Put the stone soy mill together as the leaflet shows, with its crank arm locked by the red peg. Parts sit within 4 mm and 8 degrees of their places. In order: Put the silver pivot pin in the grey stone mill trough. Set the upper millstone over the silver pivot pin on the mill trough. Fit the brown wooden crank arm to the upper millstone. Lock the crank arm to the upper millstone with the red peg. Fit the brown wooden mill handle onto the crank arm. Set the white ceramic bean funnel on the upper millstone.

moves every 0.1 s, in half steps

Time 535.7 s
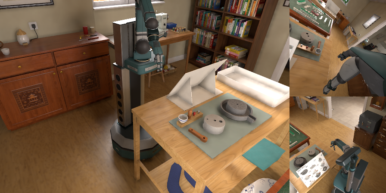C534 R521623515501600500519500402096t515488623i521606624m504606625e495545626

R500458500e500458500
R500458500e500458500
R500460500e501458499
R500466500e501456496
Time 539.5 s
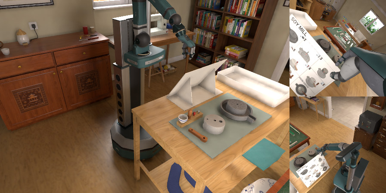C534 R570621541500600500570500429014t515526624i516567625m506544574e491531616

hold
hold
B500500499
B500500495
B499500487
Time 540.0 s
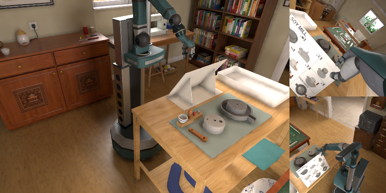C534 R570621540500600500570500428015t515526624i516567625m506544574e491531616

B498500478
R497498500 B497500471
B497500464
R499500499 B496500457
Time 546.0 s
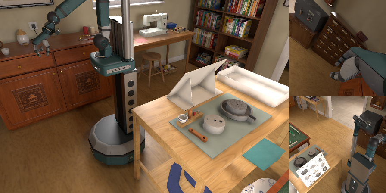C534 R340620540500600500415500447015t515526624i516567625m506544574e432531602

B549502557
B553503561
B556503564
B559504567
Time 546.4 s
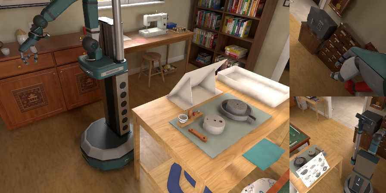C534 R335620510500600500426500433015t515526624i516567625m506544574e415531588

B562504570
B565504573
B567505575
R501500499 B569505579
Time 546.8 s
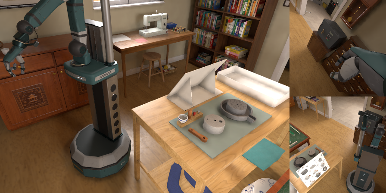C534 R336621473500600500443500418015t515526624i516567625m506544574e398531568

R501500499500498500500 B571506581
R501500499 B573506582
B574506583
R503500500500500500500 B576506584
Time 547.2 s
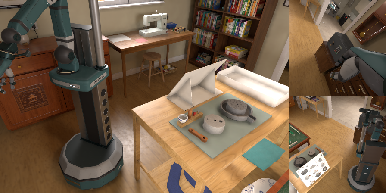C534 R345620439500600500462500408015t515526624i516567625m506544574e383531541

B577506586
B578507587
B578507589
B578507588
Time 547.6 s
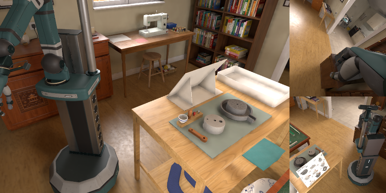C534 R368621396500600500490500400015t515526624i516567625m506544574e376531509

B578507586
B577507586
B576507585
B575507584
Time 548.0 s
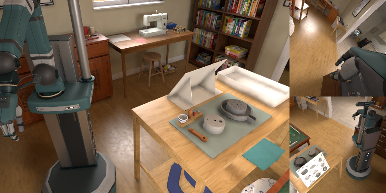C534 R399621365500600500516500401015t515526624i516567625m506544574e377531476

B575506582
B573506581
B572506580
B569506578
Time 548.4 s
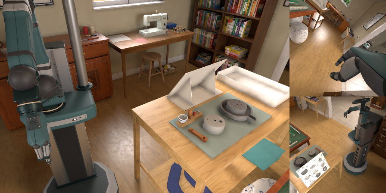C534 R434621344500600500540500408015t515526624i516567625m506544574e386531446

B567506574
B565505572
B563505568
B559504564
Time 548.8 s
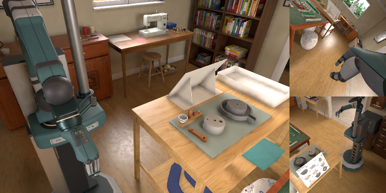C534 R469621333500600500559500419015t515526624i516567625m506544574e400531422

B556504560
R499498501 B553504556
B549503552
B546503547
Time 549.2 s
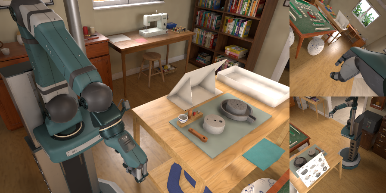C534 R498621330500600500572500431015t515526624i516567625m506544574e415531405

B542502543
R500500500 B538502538
B534502534
B530501529
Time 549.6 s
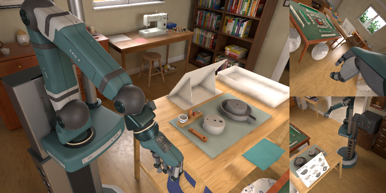C534 R519621331500600500581500441015t515526624i516567625m506544574e428531394

B526501523
B521501519
B517500515
R497500500 B513500510
